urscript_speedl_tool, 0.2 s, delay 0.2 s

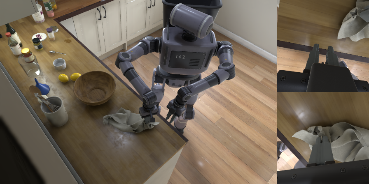R 79 1107 667, -1 100 -6, -93 -3 -37, 2. L 214 1100 673, -27 94 -21, -69 -4 73, 20. Camera 1193, 2 78 62, 100 -2 0

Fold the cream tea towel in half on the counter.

speedl(in_tool([-0.019, 0.043, -0.015, -0.02, 0.00, 0.23]), a=5) # right
rq_move(255) # right
speedl(in_tool([0.063, 0.062, 0.085, -0.06, 0.28, 0.34]), a=5) # left
rq_move(193) # left
